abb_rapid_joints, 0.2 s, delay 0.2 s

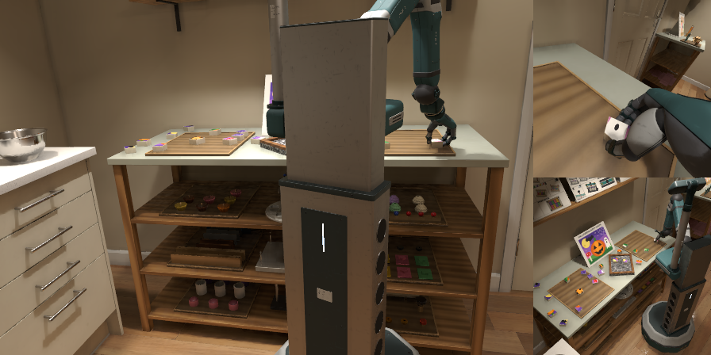R joints 17 42 131 -32 44, 519 -101 30, 28 36 -89, 63 -77 -11, 32, tips 15 23 124, 21 69 125, 5 70 125. Torso joints 718. Base. Camera -1020 -471 402, 76 57 -31, 58 -81 -6
MoveAbsJ [16.6,41.7,131.4,-31.8,44.4], vmax, fine, tool0;
g_MoveTo 31.9;
Set_thumb [15.5,22.7,124.0];
Set_index [21.2,69.1,125.4];
Set_middle [4.5,70.2,125.4];
Set_torso [717.9];
Set_base [0.0,0.0,0.0];

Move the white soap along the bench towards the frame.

MoveAbsJ [16.2,34.3,134.0,-27.0,44.3], vmax, fine, tool0;
g_MoveTo 17.1;
Set_thumb [16.2,30.3,122.5];
Set_index [21.0,64.6,124.5];
Set_middle [4.5,66.1,124.5];
